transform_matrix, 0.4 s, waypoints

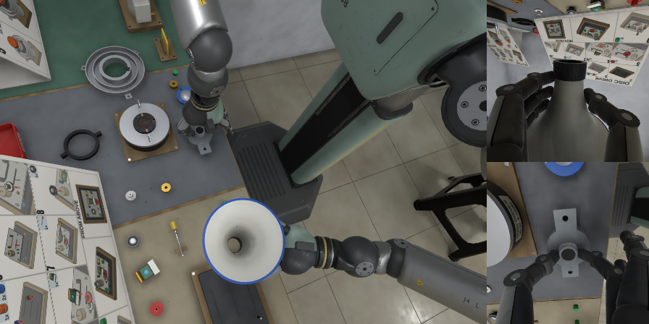R 395 -17 46, 0 0 -100, -100 0 0, 23, tips 0 -20 145, 23 78 145, 0 20 146, -23 77 145. L 427 281 174, 89 -44 -12, 45 89 3, 38, tips 0 29 145, 23 -25 146, 0 -26 146, -23 -33 146. Base. Camera 550 296 766, -30 -26 -92, -92 35 20
right matrix: -0.001 -1.000 -0.005 0.395 -1.000 0.001 -0.001 -0.017 0.001 0.005 -1.000 0.046; gripper: 0.023; thumb: 0.000 -0.020 0.145; index: 0.023 0.078 0.145; middle: 0.000 0.020 0.146; ring: -0.023 0.077 0.145
left matrix: -0.089 0.450 0.889 0.427 0.083 0.892 -0.444 0.281 -0.993 0.035 -0.117 0.174; gripper: 0.038; thumb: 0.000 0.029 0.145; index: 0.023 -0.025 0.146; middle: 0.000 -0.026 0.146; ring: -0.023 -0.033 0.146
base: 0.000 0.000 0.000

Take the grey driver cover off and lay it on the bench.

right matrix: 0.003 -1.000 -0.006 0.395 -1.000 -0.003 -0.002 -0.019 0.002 0.006 -1.000 0.042; gripper: 0.027; thumb: 0.000 -0.024 0.145; middle: 0.000 0.023 0.146
left gripper: 0.023; thumb: 0.000 0.020 0.142; index: 0.023 -0.021 0.145; middle: 0.000 -0.018 0.144; ring: -0.023 -0.028 0.146
